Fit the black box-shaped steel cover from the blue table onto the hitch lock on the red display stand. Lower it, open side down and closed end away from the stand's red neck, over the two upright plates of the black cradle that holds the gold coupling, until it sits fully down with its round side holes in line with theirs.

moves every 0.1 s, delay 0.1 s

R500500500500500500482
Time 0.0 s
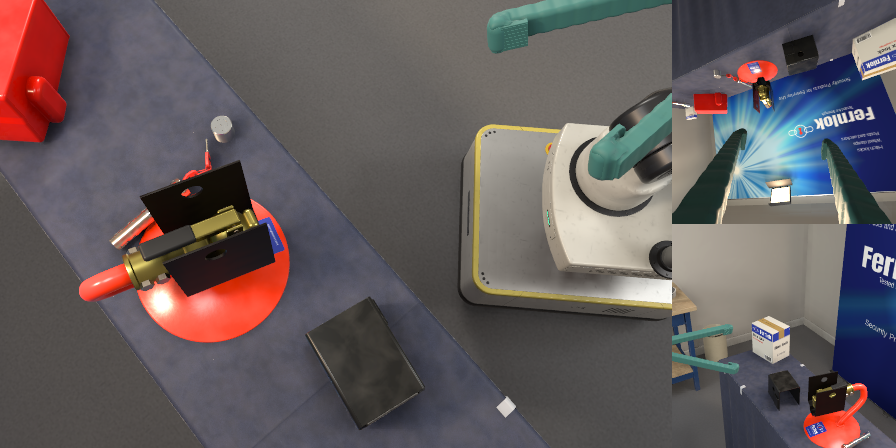C574 R554651330409515460533468411190e766648425

R498501499498500498500
R494502496495501494500
R489503493490502490500
R485504490486503486500
R482507488484504484500
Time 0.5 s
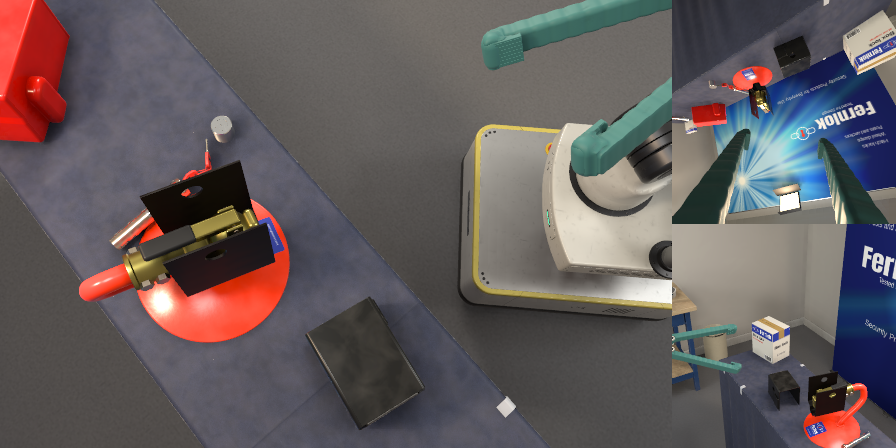C574 R551652328410520460528455415172e763645423

R481508487483504483500
R482508486483505482500
R483509484483507482500
R484511484483508482500
R485511484484509482500
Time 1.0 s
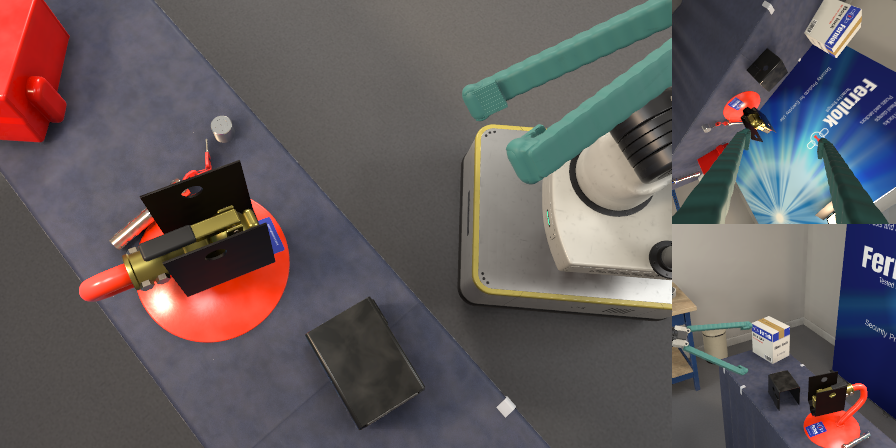C574 R542657321416537461499426433172e748635416

R486512483484509482500
R486512483484510483500
R487513482485511483500
R487514483486512483500
R489515482486513483500
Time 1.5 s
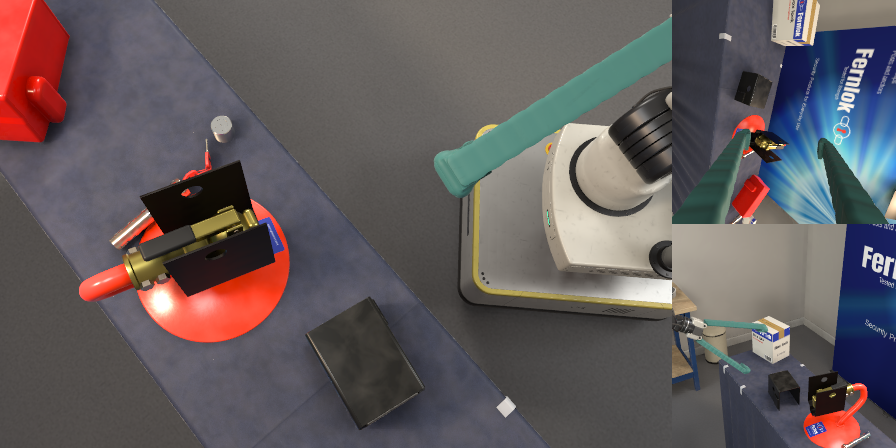C574 R534663312423552464462416460172e729625413

R489515483486514484500
R490515482486515484500
R490515482487516484500
R491515482488517485500
R491516482488517486500
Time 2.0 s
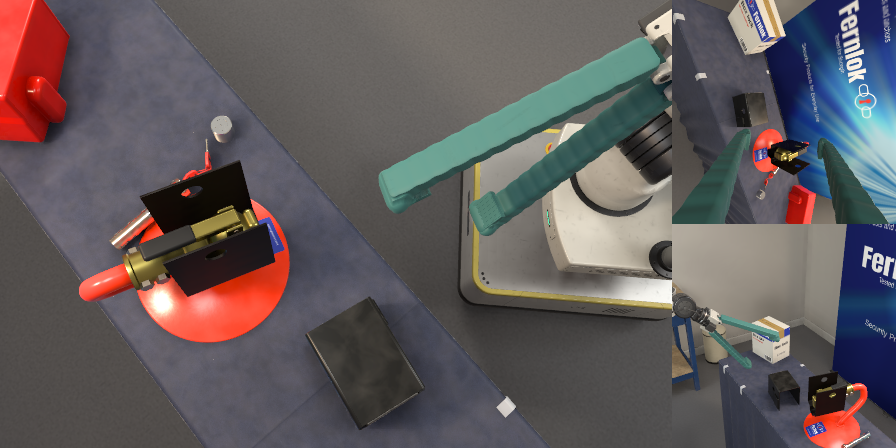C574 R528671303431566470432427496172e709618407

R492517483488518486500
R492517483489519486500
R493517482490520487500
R493518482491520488500
R494518483491520488500
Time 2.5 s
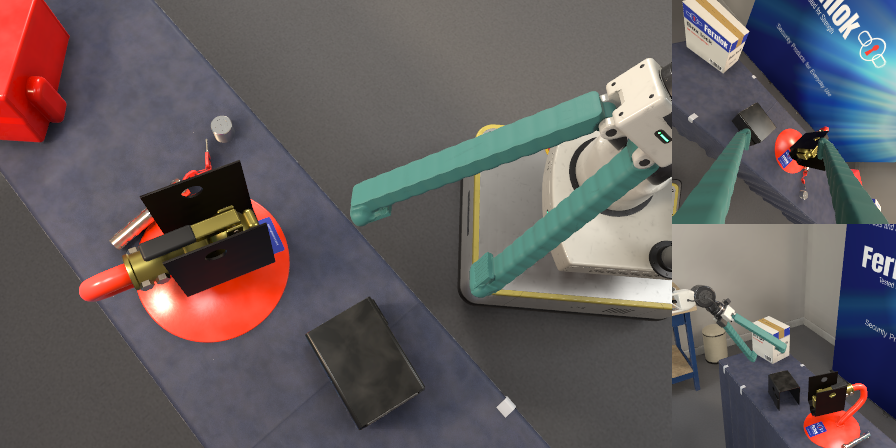C574 R524680293439577479422448536172e689613397

R494518483491521489500
R495517483492522490500
R495518482493523490500
R495519482493523491500
R495519483493523492500
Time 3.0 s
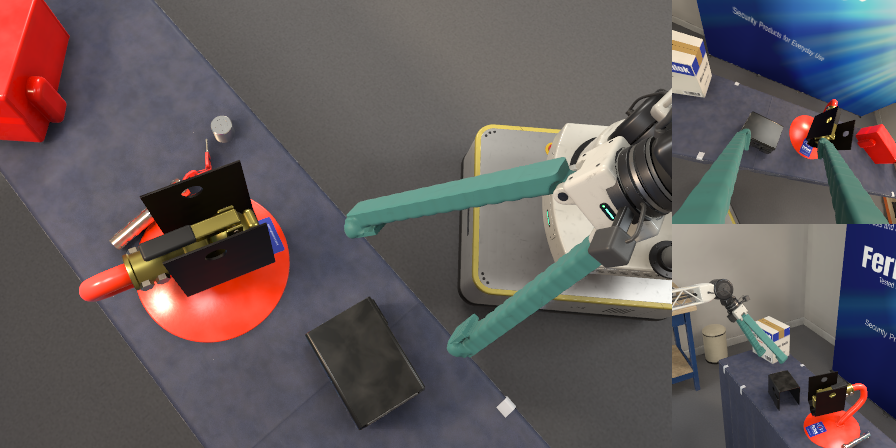C574 R521690284448585490437470572172e671611383

R496518484494524493500
R496518483495524494500
R496519483495524495500
R496519484496525496500
R496519484496525497500
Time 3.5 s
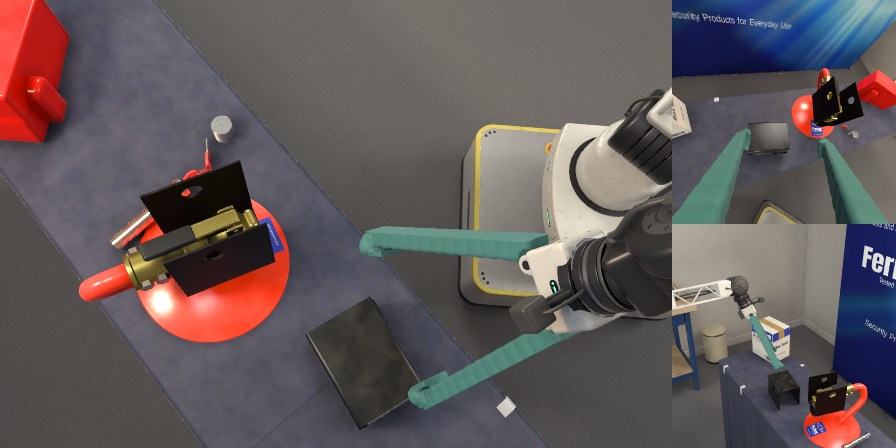C574 R519700275457590503474484595172e655612367

R497520483497525497500
R498519485497526498500
R497520484498526499500
R498519485498525501500
R498520485499525502500
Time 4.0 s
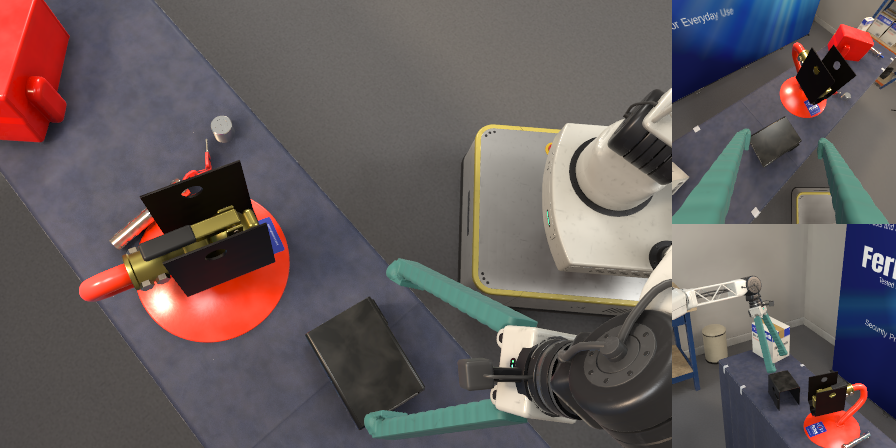C574 R518710266464592517521490597172e640616348

R498520486499525502500
R498521485500525503500
R498520487500526504500
R498520487500525505500
R498520488500523506500
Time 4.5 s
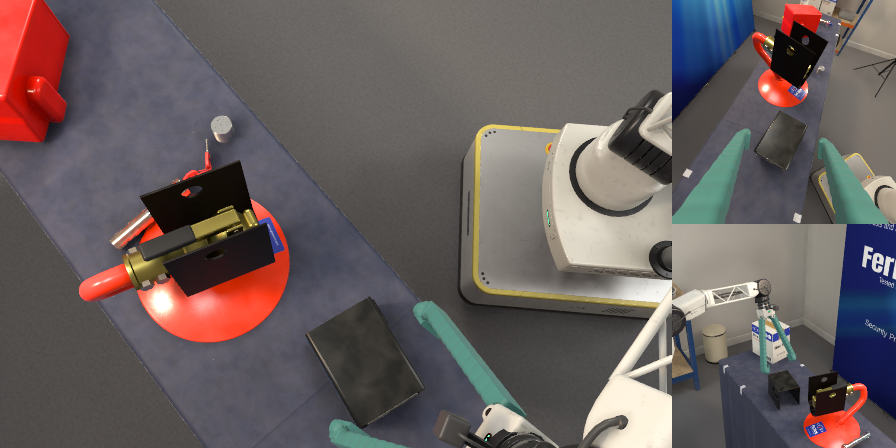C574 R516721259471590532564494577172e627623329

R499518489501521506500
R499515492501518505500
R499512495501513504500
R500506497500508503500
R500502499500503501500
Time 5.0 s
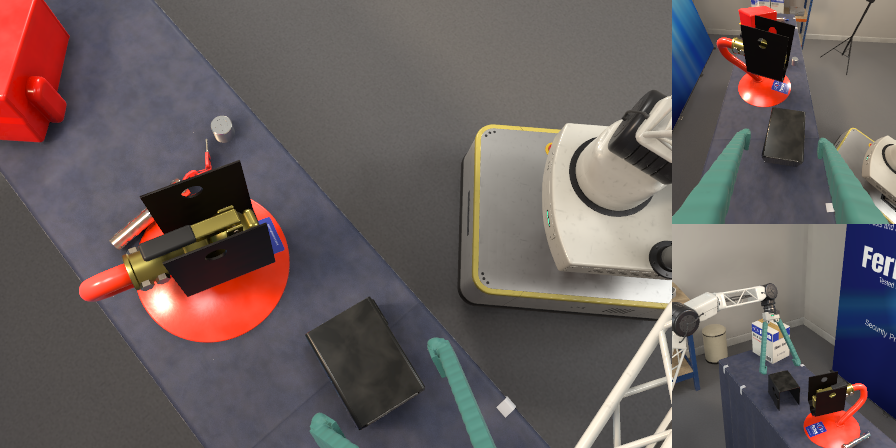C574 R516729254475587542586500552172e619630314

hold
hold
R500502501
R498509506
R495519511
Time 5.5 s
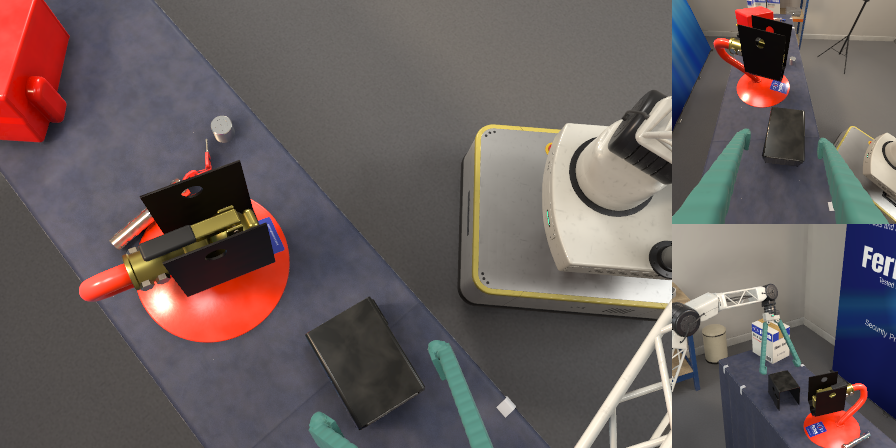C574 R516730254475587542586500551172e618631313

R492528516
R490535519500500500484
R490536520
R490534517499500500476
R492527514
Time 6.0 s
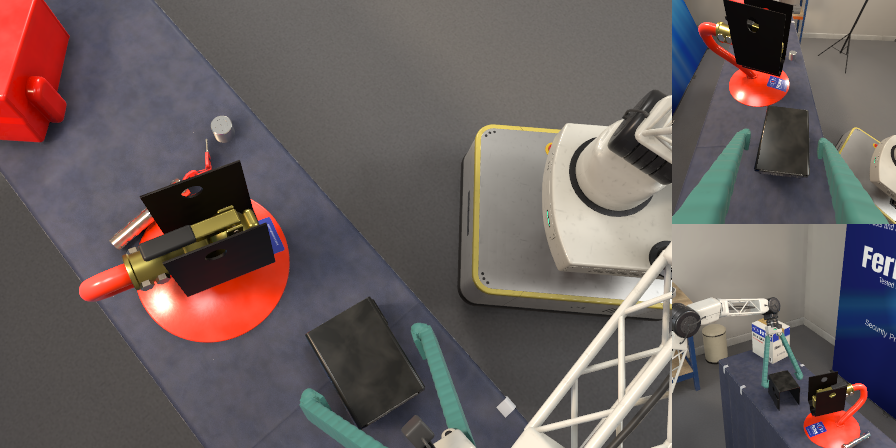C574 R511747263475587543586500550172e617630316

R494519510
R498509505
hold
hold
R500500501500500500460
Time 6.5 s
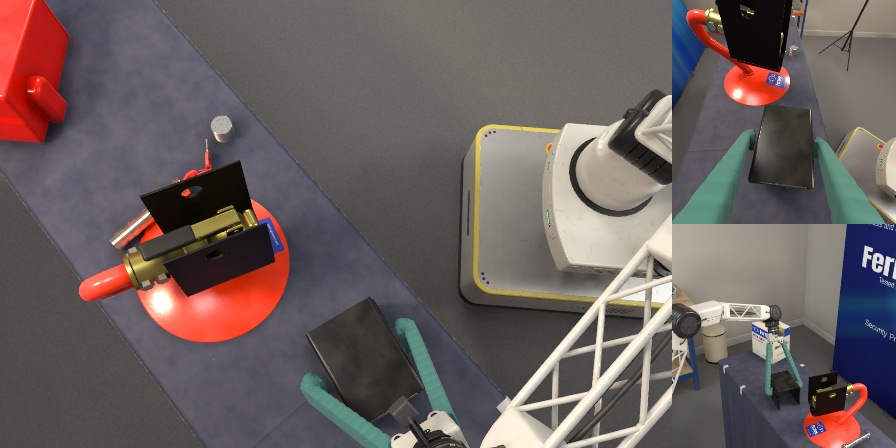C574 R509754267475587542586500550148e615630317

R500500501500500500460
R500500500500500500460
R500499500500500500460
R500500500500500500461
hold
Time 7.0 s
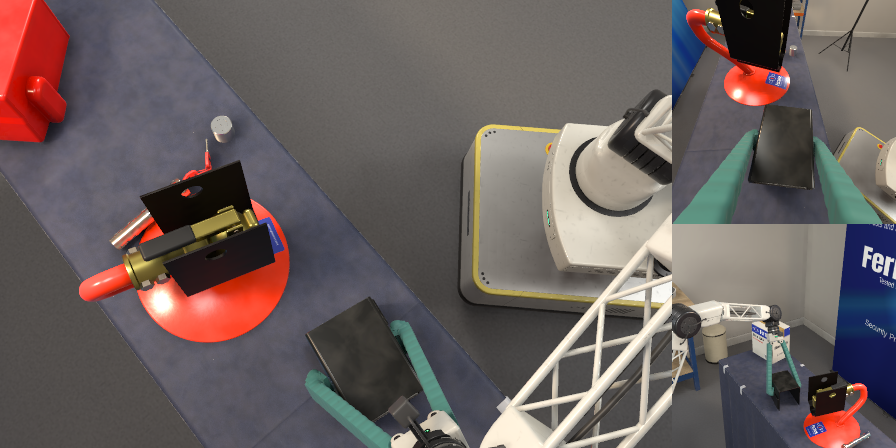C574 R509754267475587543586500550129e615630317

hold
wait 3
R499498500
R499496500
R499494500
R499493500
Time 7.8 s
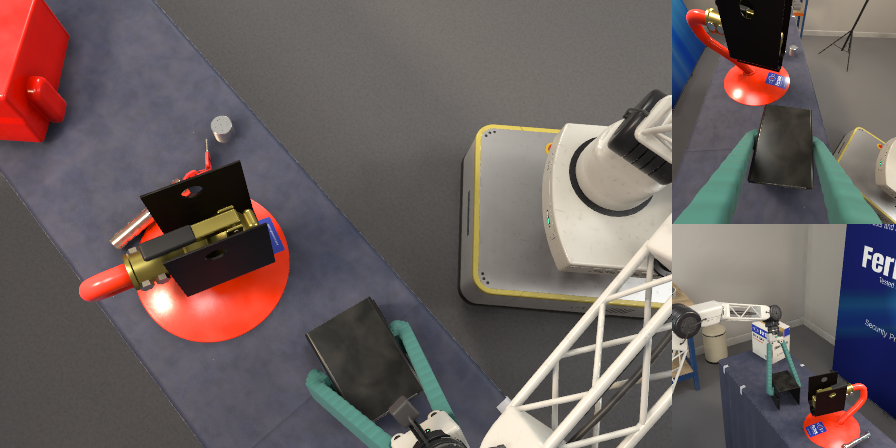C574 R509754267475587543586500550128e615630317

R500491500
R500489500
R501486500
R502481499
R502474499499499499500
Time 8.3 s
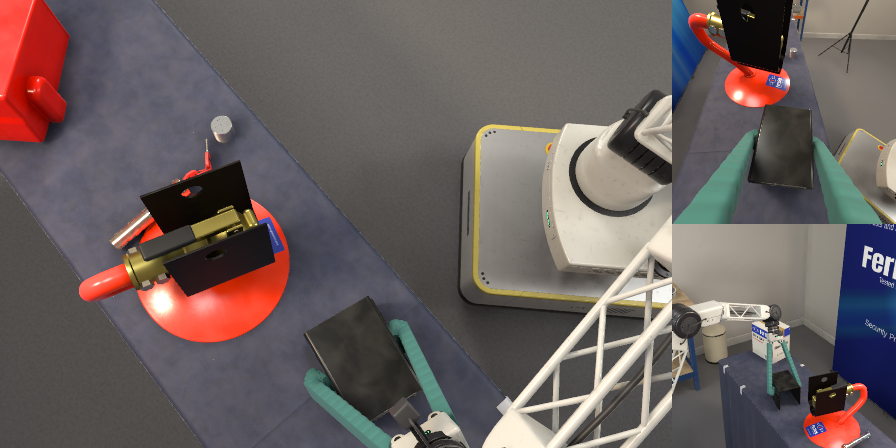C574 R509753267474586543586500550128e616630317

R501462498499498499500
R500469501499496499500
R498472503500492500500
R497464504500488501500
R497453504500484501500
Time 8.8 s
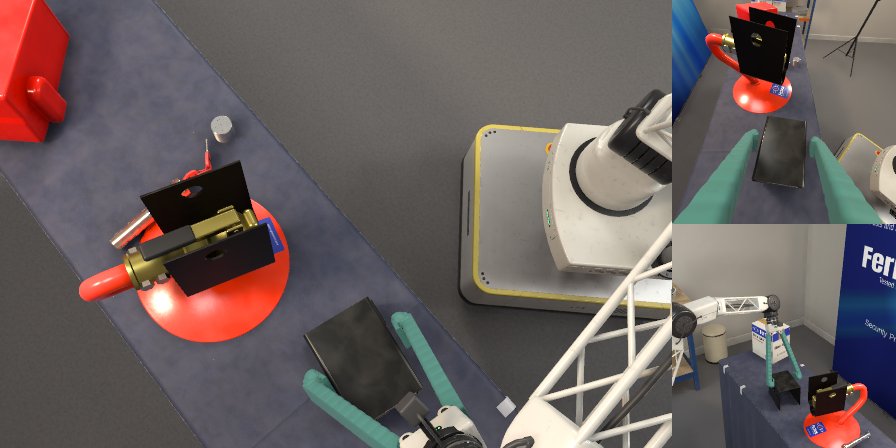C574 R508737267472587541583500556133e619627322

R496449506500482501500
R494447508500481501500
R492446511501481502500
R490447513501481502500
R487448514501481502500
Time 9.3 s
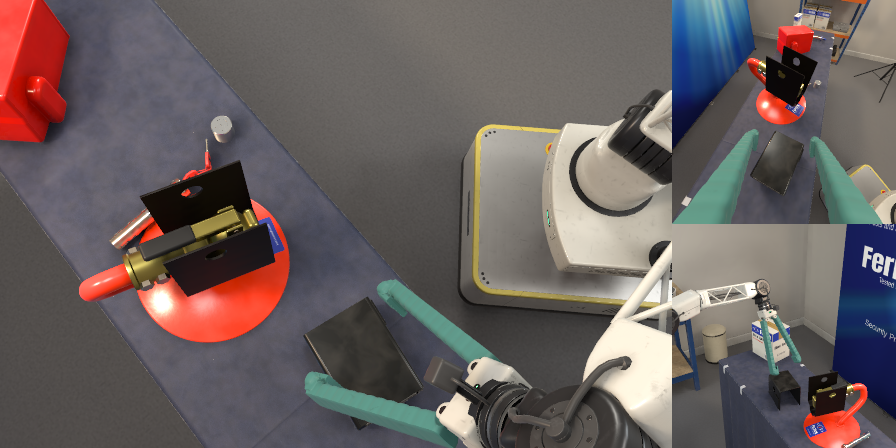C574 R506710271460587529560501580132e632619338

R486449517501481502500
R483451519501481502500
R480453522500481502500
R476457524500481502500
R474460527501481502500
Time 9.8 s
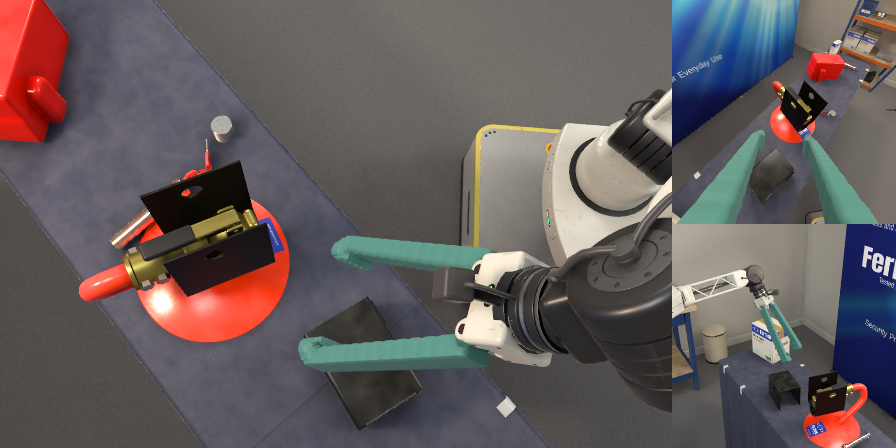C574 R497684280451586513528501596099e641614354

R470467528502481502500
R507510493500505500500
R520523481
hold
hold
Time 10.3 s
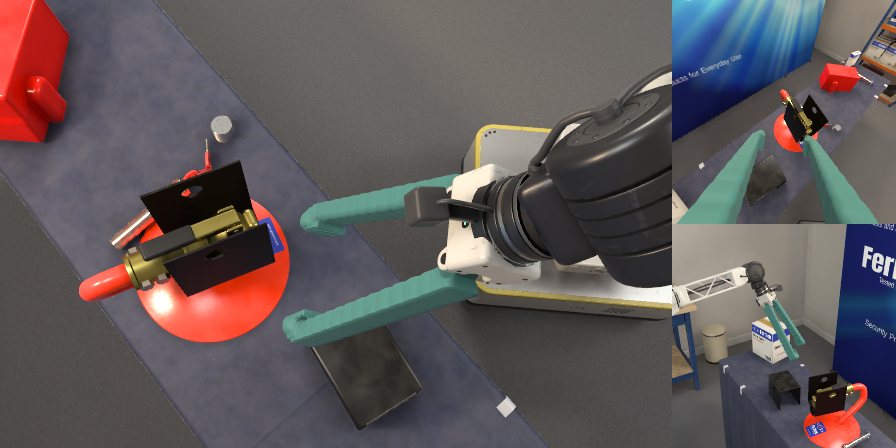C574 R493677284450586507517502599099e642614358

R501500499
R502502498500501499540
R507505492500504499540
R512511484500508498540
R517518475501512497540
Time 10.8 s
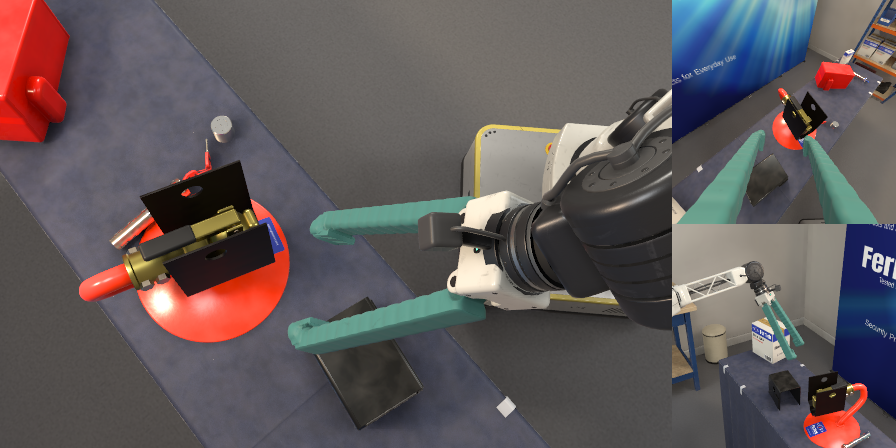C574 R495678283450586509521501598099e641614357

R520524471503516497540
R521529468504518498540
R522532468504519498540
R521534470504519500540
R520536471504518501540
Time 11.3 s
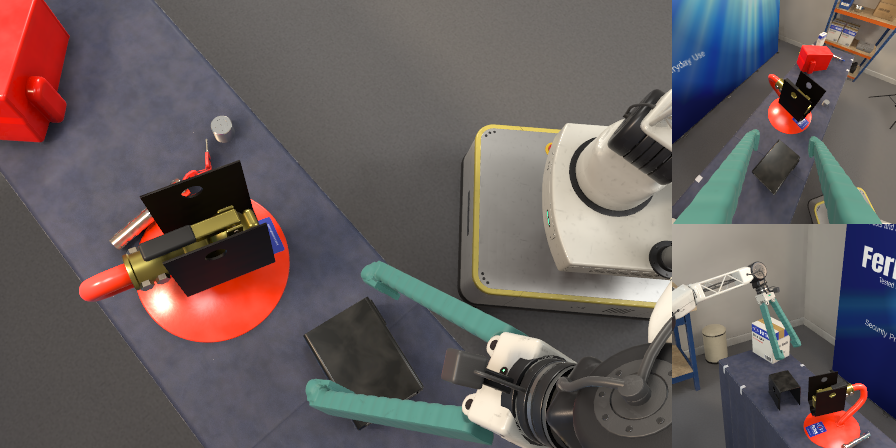C574 R505691268457587526548496588132e632619337

R520537472505518503500
R518538475505518504500
R517539477506517506500
R514539481506516507500
R511539485505514507500
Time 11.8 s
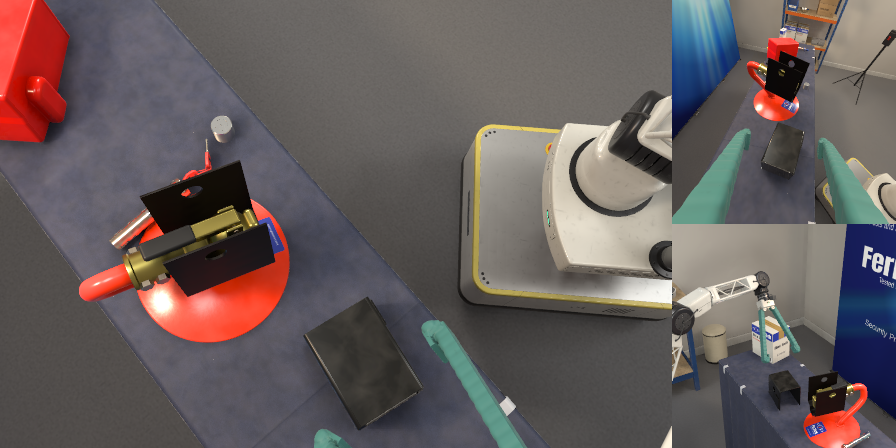C574 R515711253463580547574495567172e624630312

R507534492504512507500
R504526498503508506500
R501518501502505504500
R500508502
R499502501500501500500
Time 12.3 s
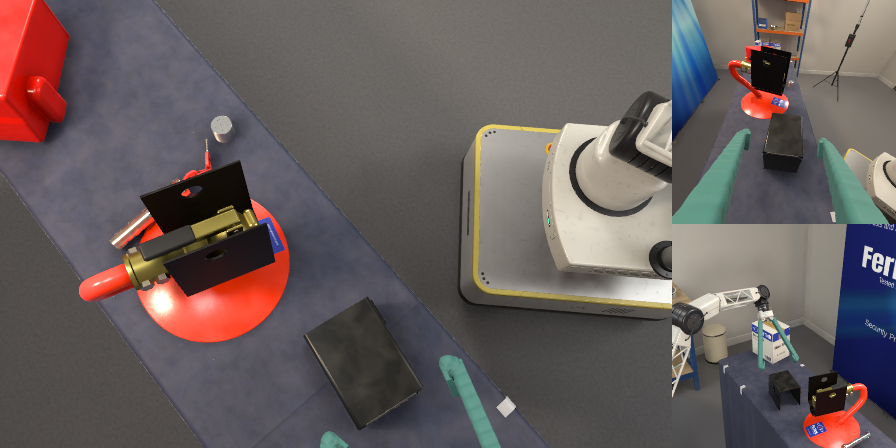C574 R519727249463571560586500552172e620638297

R500499501
hold
R499502502
R496508507
R492515513
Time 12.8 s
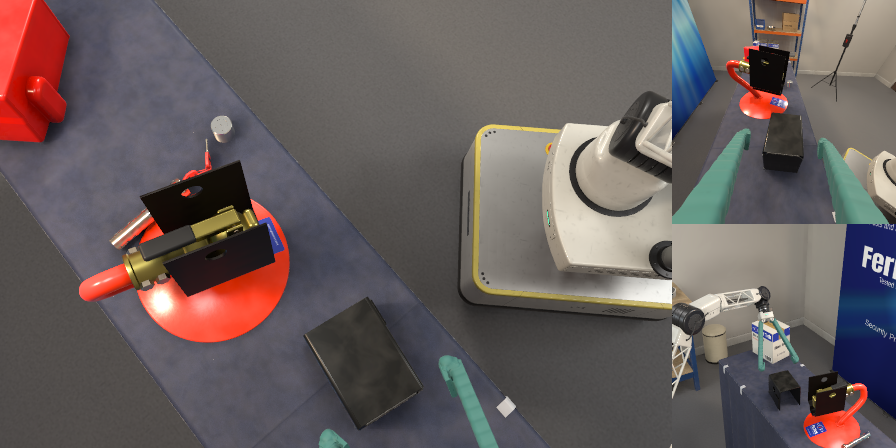C574 R518728249464571561586500551172e620639296

R489522519
R487526522
R486528524
R486527524499500500484
R487526522
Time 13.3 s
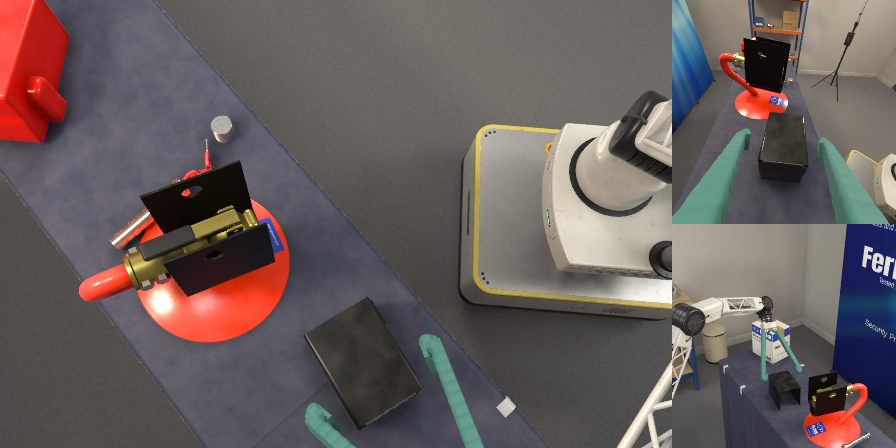C574 R512740259464570561586500551172e617637301

R488523520499499499476
R491519516
R494512511
R497505505
R499501502
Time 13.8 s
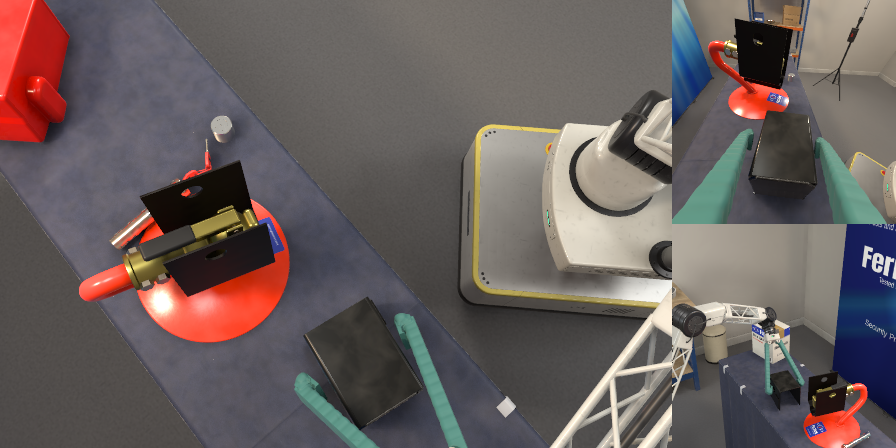C574 R507751269464571561586500551153e615636305

hold
R500500500500500500460
R500500500500500500460
R500500500500500500460
hold
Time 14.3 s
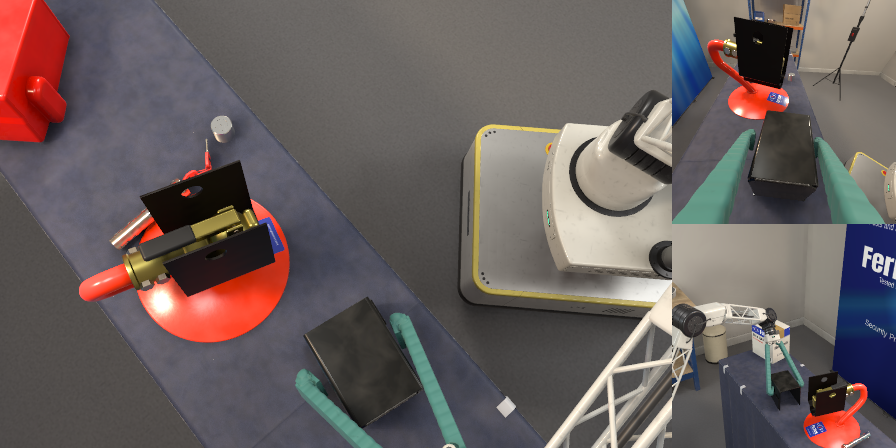C574 R506752269464571561586500551148e615636305

hold
R500499501500500500460
R499500500500500500463
R498500499
hold
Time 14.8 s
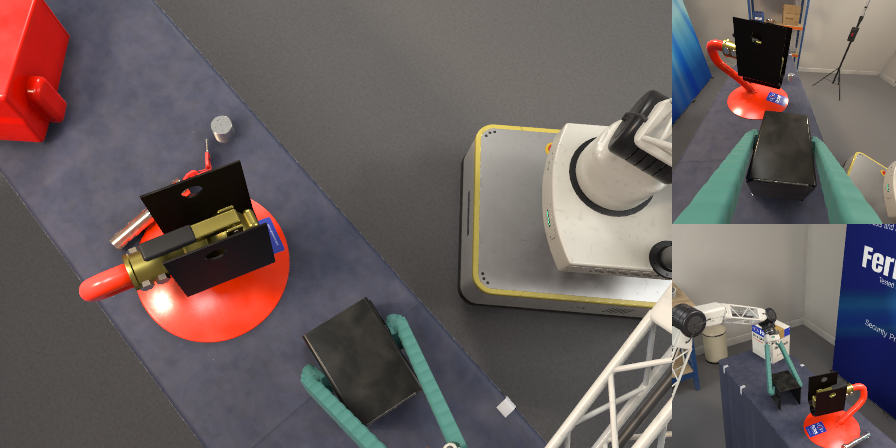C574 R507751269464571561586500551130e615636305

hold
hold
hold
R499497499
R499494500
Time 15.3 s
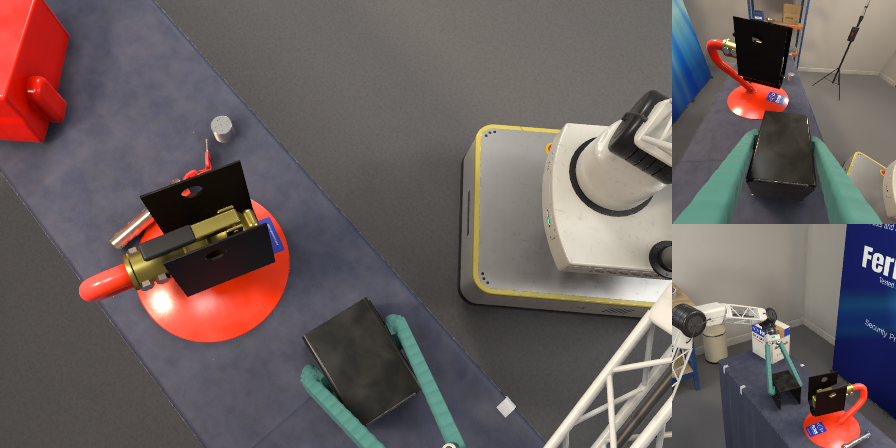C574 R507751269465571561586499551129e614636305

R499489500
R499483500
R500476500498499501500
R501471500498497500500
R501468501498495499500
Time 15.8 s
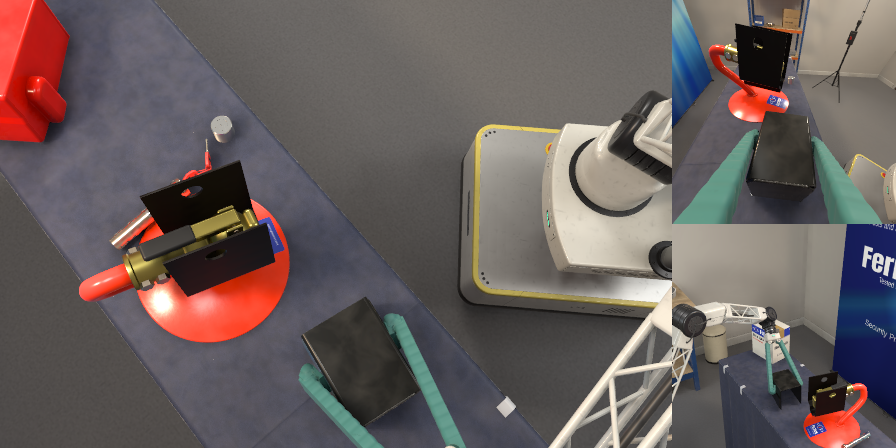C574 R506748269463570562586500551128e615636305

R502462500497493499500
R501458501498491499500
R501457503498489499500
R499461505498488499500
R500463505498489499500
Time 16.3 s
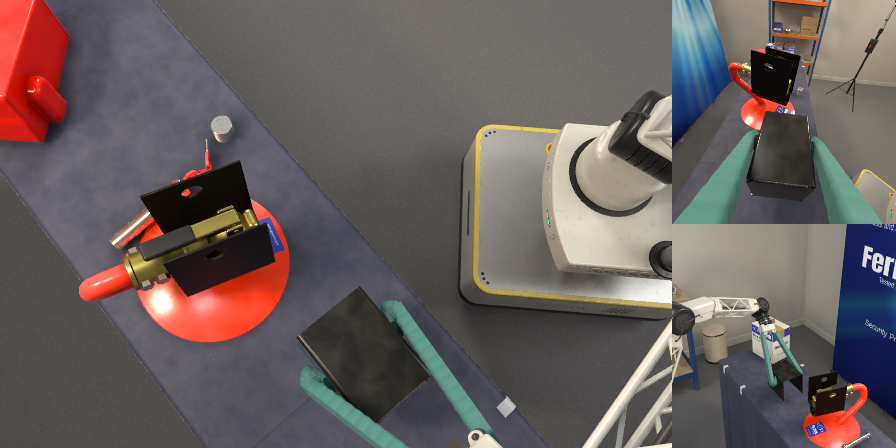C574 R506731270454570555577501564128e625628317

R501474503498494498500
R501487500499499498500
hold
hold
hold
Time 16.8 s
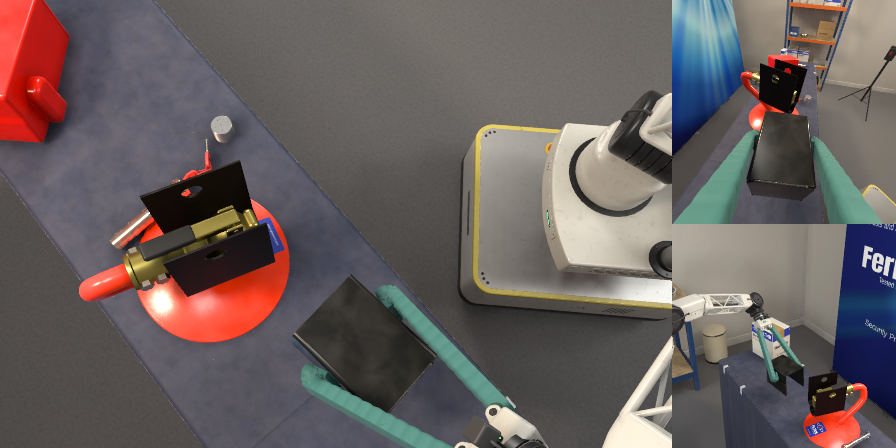C574 R505723272448570549570501572128e630623325

R503494500498499497500
R502492501
R500490502498500498500
R499487503
R499485504
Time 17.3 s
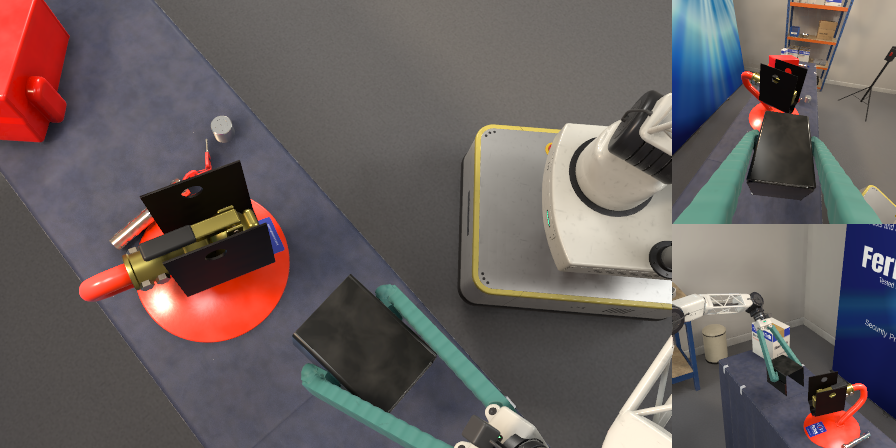C574 R505722272448570549569501572128e631623326

R498481506
R497478507
R496475509
R495473511
R495470513
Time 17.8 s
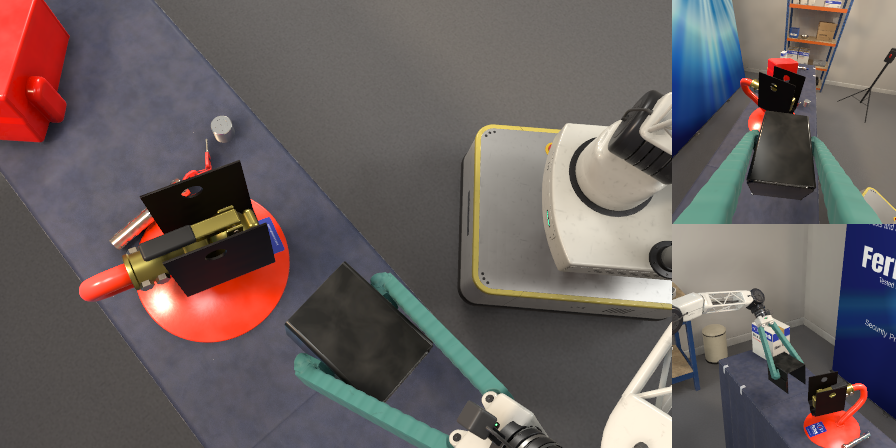C574 R502715276448570549569501572128e631622329

R495466513
R494464513
R494464514
R494465515
R494465514
